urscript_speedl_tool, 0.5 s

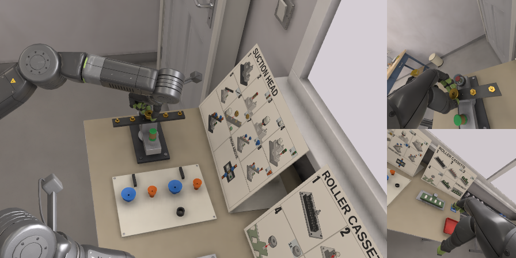R -58 662 238, 0 100 0, 100 0 7, 96, tips 15 -12 123, 21 106 124, 4 106 125, -13 107 122, -28 104 102. L -35 831 803, 0 100 0, 58 0 -81, 24, tips 15 -27 125, 24 -67 125, 6 -65 126, -10 -40 66, -21 -39 59. Base. Camera 954, 8 74 67, 99 -11 0

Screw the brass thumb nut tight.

speedl(in_tool([0.000, -0.001, 0.000, 0.00, 0.00, 0.00]), a=5) # right
rq_move(0) # right
set_thumb([0.000, 0.000, 0.000]) # right
set_index([0.000, 0.000, 0.000]) # right
set_middle([0.000, 0.000, 0.000]) # right
set_ring([0.000, 0.000, 0.000]) # right
set_little([0.000, 0.000, 0.000]) # right
speedl(in_tool([-0.002, 0.001, 0.002, 0.00, -0.01, 1.68]), a=5) # left
rq_move(235) # left
set_thumb([0.000, -0.015, -0.006]) # left
set_index([0.000, 0.009, -0.001]) # left
set_middle([0.000, 0.008, -0.003]) # left
set_ring([0.000, 0.000, -0.012]) # left
set_little([0.001, -0.002, -0.009]) # left
set_base([0.000, 0.000, 0.000])
